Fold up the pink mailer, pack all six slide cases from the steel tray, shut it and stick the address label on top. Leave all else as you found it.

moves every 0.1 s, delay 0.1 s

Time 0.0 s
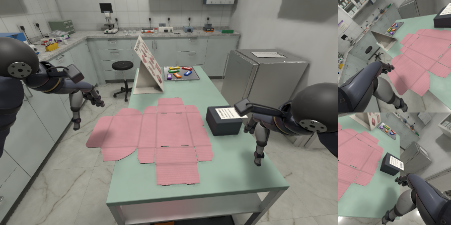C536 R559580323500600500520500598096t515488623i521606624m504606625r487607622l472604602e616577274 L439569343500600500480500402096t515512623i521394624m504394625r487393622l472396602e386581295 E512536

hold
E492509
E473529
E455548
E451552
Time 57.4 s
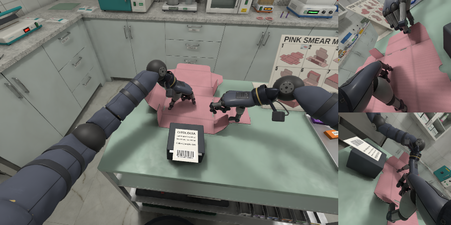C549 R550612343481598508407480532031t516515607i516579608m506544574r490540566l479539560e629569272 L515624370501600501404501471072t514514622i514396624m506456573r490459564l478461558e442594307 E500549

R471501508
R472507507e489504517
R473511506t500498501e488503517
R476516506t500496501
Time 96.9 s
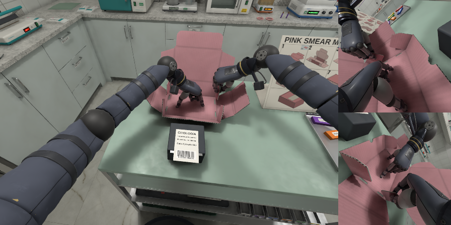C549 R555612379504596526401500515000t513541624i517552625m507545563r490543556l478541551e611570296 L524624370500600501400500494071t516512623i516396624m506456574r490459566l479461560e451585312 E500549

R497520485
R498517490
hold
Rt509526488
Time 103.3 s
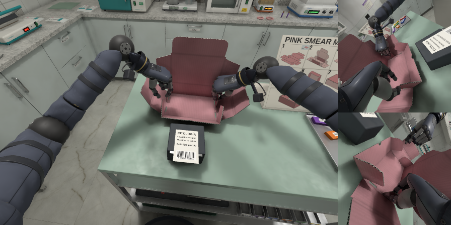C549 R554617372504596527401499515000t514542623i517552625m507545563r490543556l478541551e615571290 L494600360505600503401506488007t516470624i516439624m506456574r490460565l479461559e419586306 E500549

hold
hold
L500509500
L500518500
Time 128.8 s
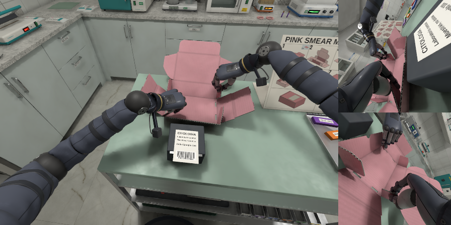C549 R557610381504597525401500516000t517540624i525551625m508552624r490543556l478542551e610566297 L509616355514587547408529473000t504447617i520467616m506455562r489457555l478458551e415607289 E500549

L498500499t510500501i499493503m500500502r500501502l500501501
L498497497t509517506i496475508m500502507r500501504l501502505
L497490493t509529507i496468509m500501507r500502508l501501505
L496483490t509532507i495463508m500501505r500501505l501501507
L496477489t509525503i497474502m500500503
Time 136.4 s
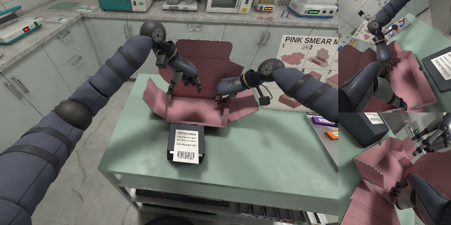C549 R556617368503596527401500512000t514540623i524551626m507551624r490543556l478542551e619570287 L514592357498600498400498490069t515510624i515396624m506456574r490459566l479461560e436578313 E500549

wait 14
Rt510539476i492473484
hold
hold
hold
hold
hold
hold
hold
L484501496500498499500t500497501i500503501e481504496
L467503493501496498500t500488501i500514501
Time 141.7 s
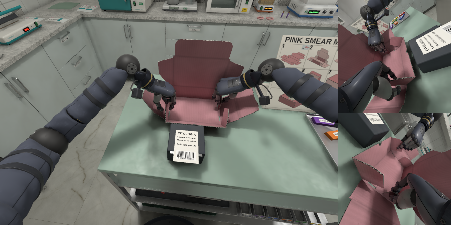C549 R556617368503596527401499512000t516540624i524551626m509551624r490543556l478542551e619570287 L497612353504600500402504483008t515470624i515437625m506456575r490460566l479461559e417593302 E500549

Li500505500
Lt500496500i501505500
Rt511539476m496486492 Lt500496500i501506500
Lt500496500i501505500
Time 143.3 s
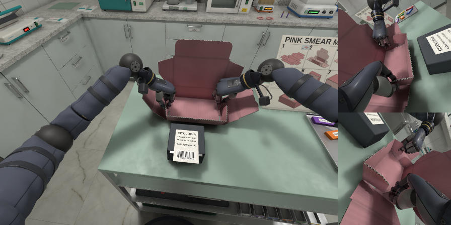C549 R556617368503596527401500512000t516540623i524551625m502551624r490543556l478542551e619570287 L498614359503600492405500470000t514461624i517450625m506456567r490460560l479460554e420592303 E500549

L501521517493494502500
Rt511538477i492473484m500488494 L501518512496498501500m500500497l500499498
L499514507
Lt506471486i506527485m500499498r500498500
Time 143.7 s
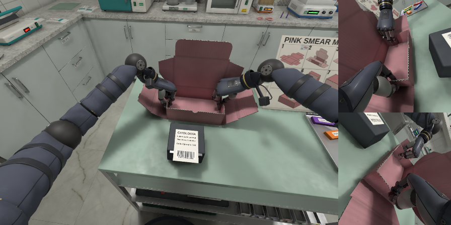C549 R556617368503596527401499512000t517540623i524552626m507552625r490543556l478542551e618570288 L499618364503599485407497464000t513462624i517451624m506456564r490460556l478459552e426591307 E500549

Rt510538477m498487493
hold
R500502503500500500500 Lr499498500l500499500
hold
hold
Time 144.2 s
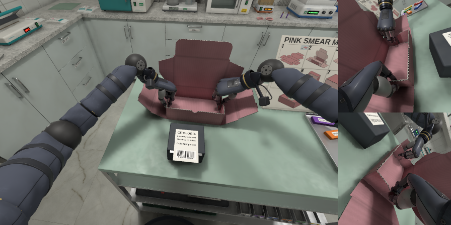C549 R556616368503596527401499512000t517540623i524552626m506552625r490543556l478542551e619570288 L499618364503599486407498464000t513462624i517452624m506455563r490458555l478459551e426591307 E500549

hold
hold
hold
R501505502498500500500t505521491i496485493m500494497 L496512501499499501500t508463479i508533477r500499501
R502507502t499500500i500499500m500499500 L495511500501499501500t508461477i508535475
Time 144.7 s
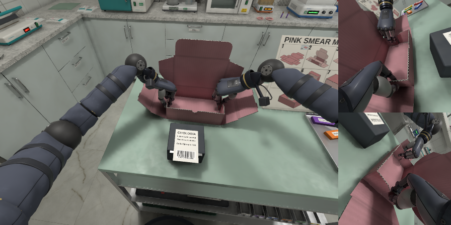C549 R556617368503596528401499512000t517540623i524552626m506552625r490543556l478542551e619570288 L499618364503599486407498464000t512462624i517452624m506455563r489458555l478458551e426591307 E500549

R502504502498500499500t500499500i499501500m500501500 L496510500
R502497501t500498500i499502500m500503500 Lt509462478
R501479498499500500500t501497500i499504500m500504500 L497510501
R501461493498500502500t500493500i501509500m500509500r500499502l500499501
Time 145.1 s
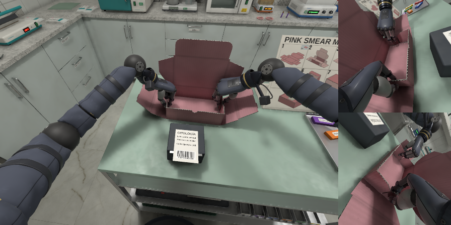C549 R556616367503597526401500512002t517537624i524554626m506554625r490543556l478542551e618570288 L498618364503599488407498463000t511461623i517451624m506455563r490457556l478458551e424591305 E500549

R505456488496501506500t499487500i499517499m500515499r500498506l500500503
R511460486493503509500t498490500i499512499m500512500r500499505l500499504
R513465486491503512500l501497504e512489486
R512469487490503513500r500500502l501498504
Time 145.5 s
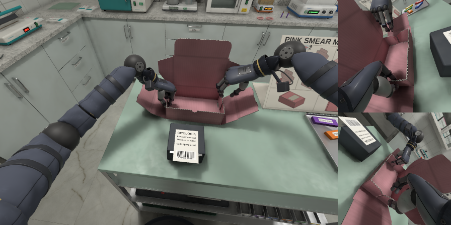C549 R558601363497598522401494513023t516528624i524567625m506566625r490541560l478541553e622565284 L498618364503599488407498463000t512461623i517451624m506455563r490457556l478458551e424591305 E500549

R512471488490504514500r500500502l501499504
R512473490491504513500r500500502
R508483494494502508500r500500502
Rr500500502
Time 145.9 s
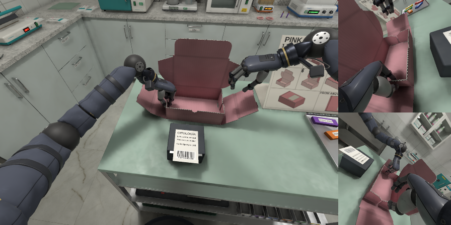C549 R563587356479597509405477521030t515525624i523570625m506570625r490541563l479539558e626562279 L498618364503599488407498463000t512461623i517451624m506455563r490457556l478458551e424591305 E500549

L496510500499501501500
Rr500499501
Rr500499501 L497510500
hold
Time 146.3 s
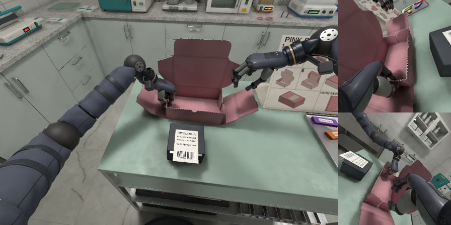C549 R564584354474596506406474522030t515525624i523570625m506570625r490541565l479539559e627562278 L498618364503599488407498463000t512460623i517451625m506455563r490457556l478458551e424591305 E500549

hold
R498501503
hold
hold
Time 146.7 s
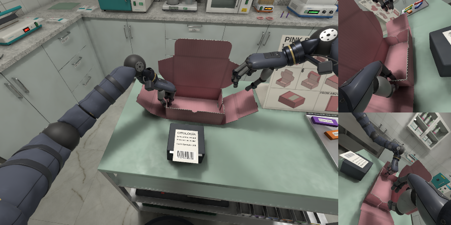C549 R564584355474597506406474522030t515525624i523570625m506570625r490540566l479539559e626562279 L498618364503599488407498463000t511460623i517451624m506455563r490457556l478458551e424591305 E500549

hold
L497512500
L497514500
R499501502 L497516500
L497517500
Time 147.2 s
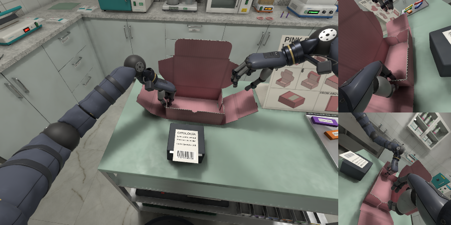C549 R564584355475597506406474522030t515525624i523570625m506570625r490540566l479539559e626562279 L498619364503599489407499463000t511460623i517451624m506455563r490457556l478458551e424592305 E500549

hold
hold
L496518500
hold
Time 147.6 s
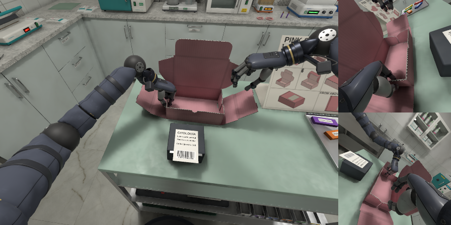C549 R563584355475597506406474522030t515525624i523570625m506570625r490540566l479539559e626562279 L498619364503599489407499463000t511461623i517452624m506455563r490457556l478458551e424592305 E500549

R511505501500503502500t500498500i500502500m500502500
R532511497501507505500
R547515494502510507500 L497519500
R550515493503512508500
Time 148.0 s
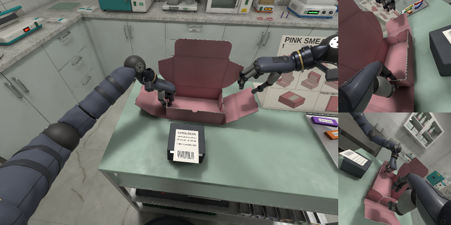C549 R573586353470595509409469528033t515523624i523571625m506571625r490540566l479539559e629562274 L499619364504599489407500463000t511461623i517452624m506455563r490457555l478458551e425592305 E500549

R546518495503511507500e514496464
R541523497502510506500e510495471
R529531500501507505500
R513539503
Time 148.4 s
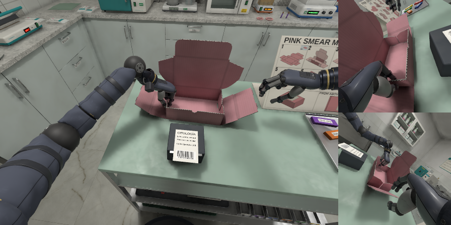C549 R591595351463591519419458541034t515523624i523571625m506571625r490540566l479539559e636562259 L498619364504599490407500463000t511461623i517452624m506455563r490457556l478458551e424592305 E500549

R502542505
R498541503
R498531502500499499500
R499516502
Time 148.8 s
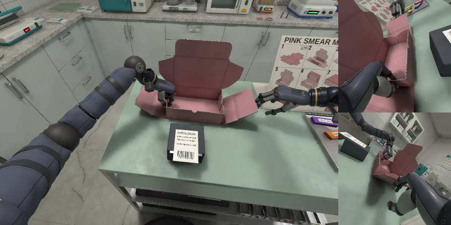C549 R593611351462590519419457541034t515523624i523571625m506571625r490540566l479539559e635566258 L498619364504599490407500463000t511461623i517452624m506455563r490457555l478458551e424592305 E500549

hold
hold
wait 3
R500501504
R500502505
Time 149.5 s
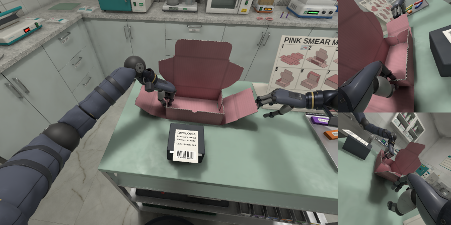C549 R593613351462591519419458541034t515523624i523571625m506571625r490540566l479539559e635567259 L498619364504599490407499463000t511461623i517452624m506455563r490457555l478458551e424592305 E500549

hold
hold
hold
R498501503
R496500503499499500500
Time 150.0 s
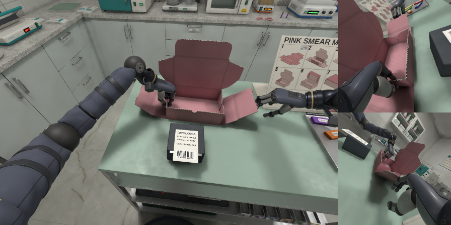C549 R593613351462591519419458541034t515523624i523571625m506571625r490540566l479539559e634568259 L498619364504599490407499463000t511461623i517452624m506455563r490457555l478458551e424592305 E500549

R495500504499498500500
R495500504500498500500
R495500504500498500500
R494500504
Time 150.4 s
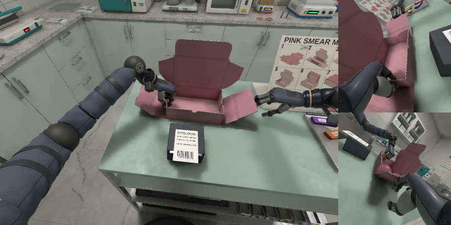C549 R591613352462591518418458539034t515523624i523571625m506571625r490540566l479539559e634568260 L498619364504599490407499463000t511461623i517452624m506455563r490457555l478458551e424592305 E500549

R494500505499498500500
R494500505
R495500504500498500500
R494500504500498500500
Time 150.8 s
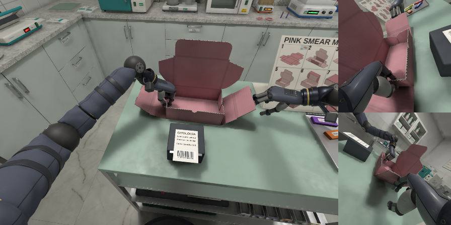C549 R589612352461591517417458537034t515523624i523571625m506571625r490540566l479539559e633569262 L498619364504599490407499463000t511461623i517452624m506455563r490457555l478458551e424592305 E500549

R494500504500498500500
R495500504499498500500
R495500504499498500500
R494500504
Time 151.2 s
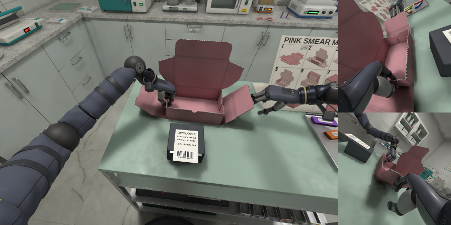C549 R586611353461591516416458534034t515523624i523571625m506571625r490540566l479539559e633569263 L498619364503599490407499463000t511461623i517452624m506455563r490457555l478458551e424592305 E500549

R494500504500498500500
R494500504500498500500e499498505
R495500504500498500500
R495499504500498500500
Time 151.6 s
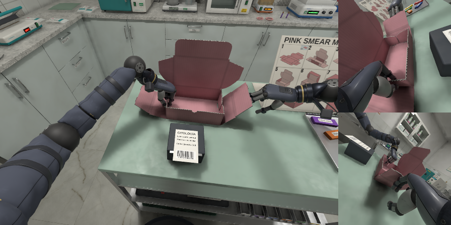C549 R584610353460591515415458532034t515523624i523571625m506571625r490540566l479539559e632569265 L498619364504599490407499463000t511461623i517452624m506455563r490457555l478458551e424592305 E500549

R494500504
R494500505499498500500
R495500504
R495500504500498500500
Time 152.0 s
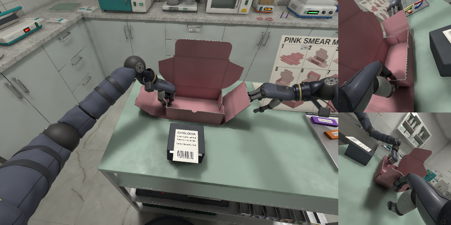C549 R582610353460590514415457530034t515523624i523571625m506571625r490540566l479539559e632569267 L498619364504599490407499463000t511461623i517452624m506455563r490457555l478458551e424592305 E500549

R495499504
R495499505500498500500
R495498504
R495498504499499500500
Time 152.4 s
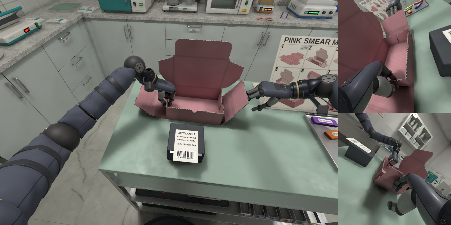C549 R580608354459590513414457527034t515523624i523571625m506571625r490540566l479539559e631570268 L498619364504599490407499463000t511461623i517452624m506455563r490457555l478458551e424592305 E500549

R495498504499498500500
R495499504
R495499505500499500500 L497518500
R496498505500498500500
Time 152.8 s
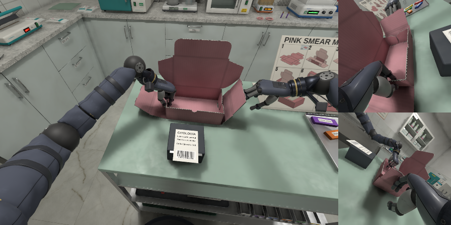C549 R577607354459590512413457525034t515523624i523571625m506571625r490540566l479539559e630570269 L498619364504599490407500463000t511461623i517452624m506455563r490457555l478458551e424592305 E500549

R496498504 L497519500
R496498504500499499500
R495498504500498499500
R495499504499498500500
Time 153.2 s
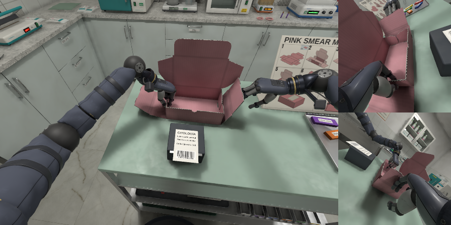C549 R576605355459591511412458523034t515523624i523571625m506571625r490540566l479539559e630570271 L498619364504599490407500463000t511461623i517452624m506455563r490457555l478458551e424592305 E500549

R495500504499498501500
R495500504
R495500505500498500500
R495499505
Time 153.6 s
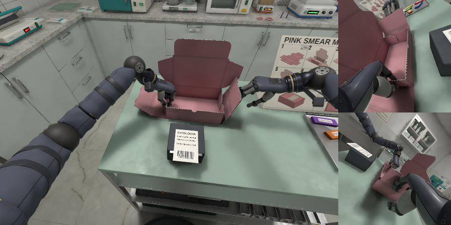C549 R574604355458590510412457521034t515523624i523571625m506571625r490540566l479539559e629570273 L498619364504599490407500463000t511461623i517452624m506455563r490457555l478458551e424592305 E500549

R495499504499498500500
R495499504499498500500
R495500504500498500500
R495500504
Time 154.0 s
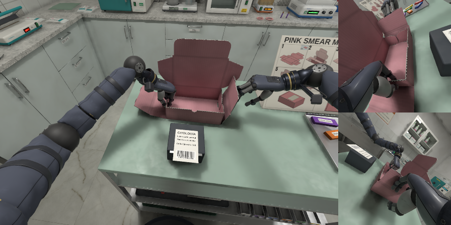C549 R572603356458590508411457518034t515523624i523571625m506571625r490540566l479539559e627570275 L498619364504599490407500463000t511461623i517452624m506455563r490457555l478458551e424592305 E500549

R495500504500498500500
R496500504
hold
hold
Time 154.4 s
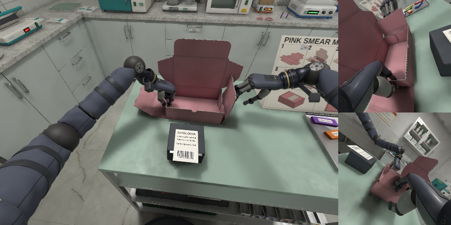C549 R570602356458590508411457516034t515523624i523571625m506571625r490540566l479539559e627571276 L498619364504599490407500463000t511461623i517452624m506455563r490457555l478458551e424592305 E500549

hold
R489500506499499499500
R479498509499498499500
R475500509500498500500e493499512
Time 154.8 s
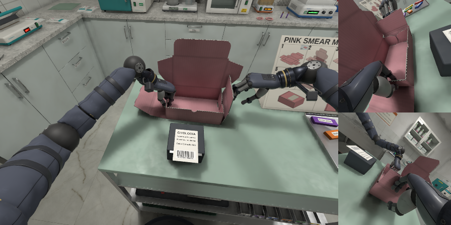C549 R568602357458591507411458516034t515523624i523571625m506570625r490540566l479539559e626571277 L498619364504599490407500463000t511461623i518452624m506455563r490457555l478458551e424592305 E500549

R478504507m500502500
R482508506
R483512506499500500500
R485517505499500499500m500503501
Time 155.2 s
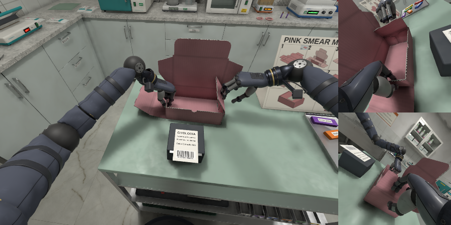C549 R558603359458591507411458514031t515523624i523568624m506570624r490540566l479539559e623571281 L498619364504599490407500463000t511461623i518452624m506455563r490457555l478458551e424592305 E500549

R487518505499500498500i501505501m500504501
R491515504i501506502
hold
Rm500503502
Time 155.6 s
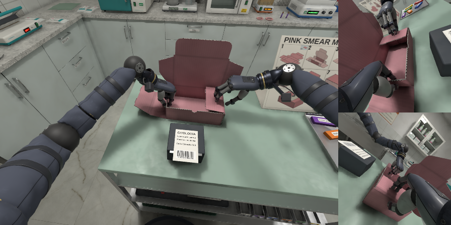C549 R554607360459591507410459514034t515523624i524572625m506571624r490540566l479539559e621573283 L498619364504599490407500463000t511460623i517452624m506455563r490457555l478458551e424592305 E500549

Ri500499499
Ri500498499m500503502
Rm500503502
hold
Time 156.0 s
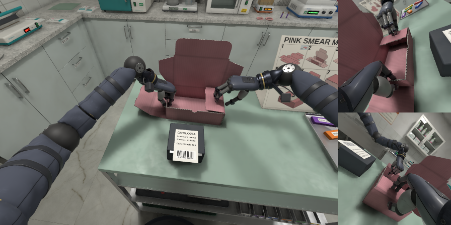C549 R554607360459591507410459514034t515523624i524572625m506572625r490540566l479539559e621573283 L498619364504599490407500463000t511460623i517452624m506455563r490457555l478458551e424592305 E500549

R498507502498500496500
R497509502498500493500
R496510502498499492500m500501501
R496510502498500492500
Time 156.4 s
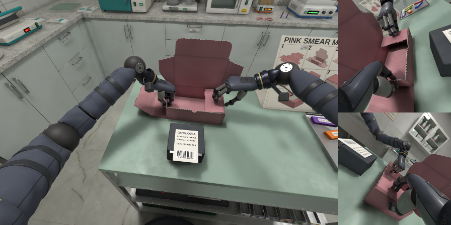C549 R553608359465593506408464514035t515523624i524572625m506573626r490540566l479539559e621573284 L498619364504599490407500463000t511460623i517452624m506455563r490457555l478458551e424592305 E500549

R496510502498500492500
R497510503498500491500m501499500
R498509503498500491500
R499509503498500491500t500503500i500499500m500496499
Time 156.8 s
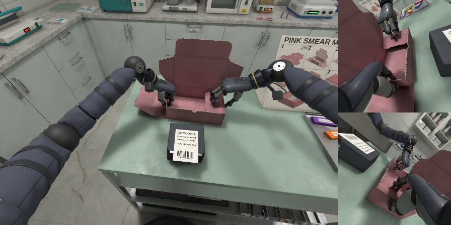C549 R552611359474597504405474515036t515522624i524572625m506574626r490540566l479539559e620571286 L498619364504599490407500463000t511460623i517452624m506455563r490457555l478458551e424592305 E500549

R499510503497500491500t500507499i499497500m499495498r500501498l500501498
R499510503498500491500r500500497
R499510503498500492500m500496499r500500497l500500497e497493506
R499510503498500492500i500499500r500500497l500500498
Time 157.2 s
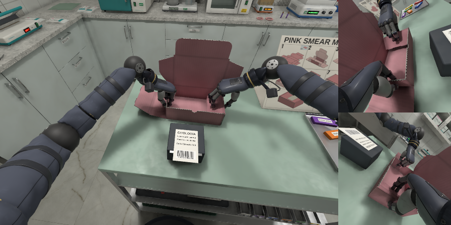C549 R552613359488599502402488515030t515525624i523569625m506570624r490540563l478540557e618569289 L498619364504599490407500463000t511460623i517452624m506455563r490457555l478458551e424592306 E500549

R499510503498500494500t501506499r500500497l501501498
R499507503499500497500t501503500m500500501l501501498
Rt500502500i500501500m500501501r500501498
Rt500501500m500501501r500501500
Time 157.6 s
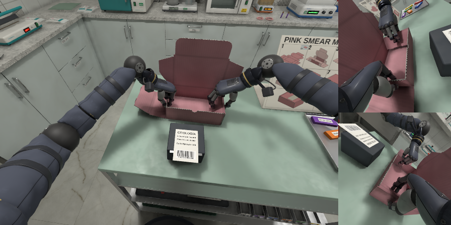C549 R552614359494600501401494515030t515525624i523569625m506569625r490540560l479540555e617567291 L498619364504599490407500463000t511460623i517452624m506455563r490457555l478458551e424592306 E500549

Rt500501500l500500501
R502505502499500502500t501512498i500495499m500495499r500500502
R505505501500500505500t501514497i500494499r500500501
R508506501501500507500t501515496i500493499m500493498
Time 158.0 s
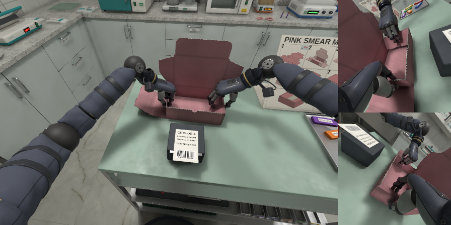C549 R552614359492600501401492515028t515526624i523569625m507569625r490541561l479540555e617567290 L498619364504599490407500463000t511460623i517452624m506455563r490457555l478458551e424592305 E500549

R508506501501500508500t502514497i499492499m499492498
R506505502500500506500t502512497i499491498m499492497r500500499
Rt502510497i499491497m499492497l500500499
Rt502511497i499491498m500492498
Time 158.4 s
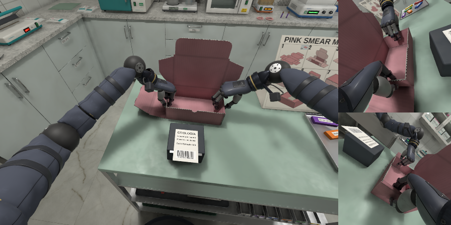C549 R555615359483599503403483515013t515536622i523563624m506564624r490541561l479540555e619570287 L498619364504599490407500463000t511460623i518452624m506455563r490457555l478458551e424592305 E500549

Rt501511497i499492498
Rt502512496i499493498m500494498
Rt502514495i499493498m500494498r500501499
Rt502515495i499493498m500494498
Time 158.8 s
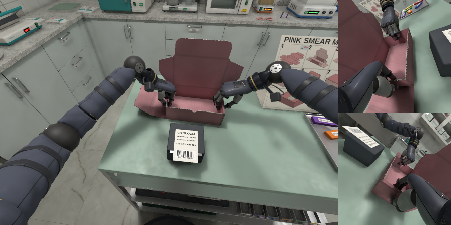C549 R555615359483599503403483515005t515538621i523558623m506559623r490541560l478540554e620570287 L498619364504599490407500463000t511460623i518452624m506455563r490457555l478458551e424592305 E500549

R498504503499500499500t502516495i499492498m500494498
R497507504499500497500t502518493i499491497m499492497l500500499
R496510504499500495500t502519493i499490497m499491497r499500499
R496512504499500493500t502520492i499489496
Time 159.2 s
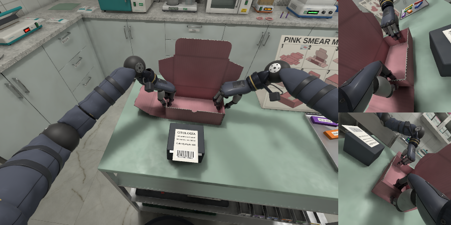C549 R555616359485599502402485515004t515539622i523558624m506558623r490542560l478540554e619570287 L498619364503599490407500463000t511460623i517452624m506455563r490457555l478458551e424592306 E500549

R496514504497500489500t503522491m500491496
R495516504496500485500t504524489m500490495 L497520501
R496516503497500487500t504525489m500490495r500501499l501501499
Rt504526488i498490496m499490496
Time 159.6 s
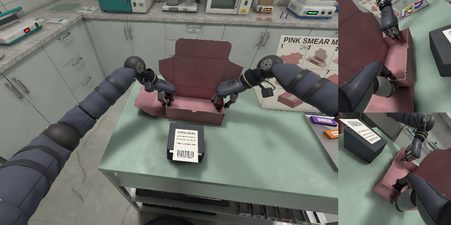C549 R555616360502600501401502516004t515538622i523556623m506556622r490542559l478541553e617567291 L498619365504599490407500463000t510460623i517452624m506455563r490457555l478458551e424592306 E500549

R499515503t504528487i498490496m499490496
L497521501
Rt504530485i498489495m499489495r500500499
R500513503499500503500
R501511502499500507500t505532483i498488495m499488494l500500499
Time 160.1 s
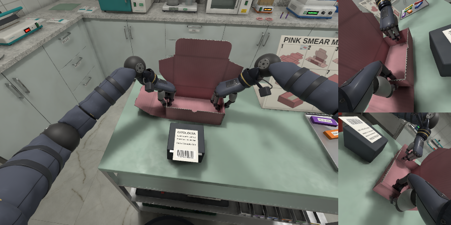C549 R554616359505600500401505516003t515537623i523556623m506556622r490542558l479541553e616566292 L498619365504599490407500463000t510460623i517452624m506455563r490457555l478458551e424592306 E500549

R501509503500500509500
R501507503500499510500t505533482i497487494m501487493r500501499
R501504503501499510500
R500502503501500509500t506534482i497485493m500485492
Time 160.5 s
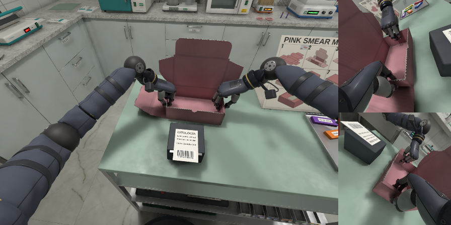C549 R555616359492600502402492515003t515538622i523556623m505556623r490543557l478541552e618569289 L498619365504599490407500463000t510460623i517452624m506455563r490457555l478458551e424592306 E500549

R499501503500500507500
Re501498499 L496520500
hold
hold
